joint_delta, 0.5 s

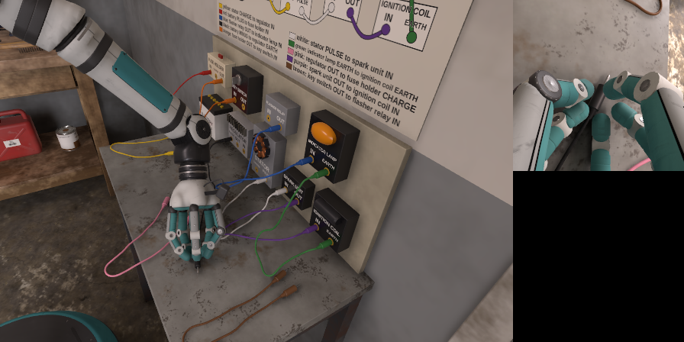R joints 22 37 103 132 -63 64, 455 -336 20, -40 -55 -73, -64 74 -21, 23, tips 0 -21 146, 20 -7 146, 12 17 146, -8 16 145, -16 -7 145. Torso joints 563. Base. Camera 216 -711 553, 59 55 -59, 71 -70 5

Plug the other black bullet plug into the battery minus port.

R501506502496503506487t500508500i492503500m495494500r501494502l504503502 B500500500
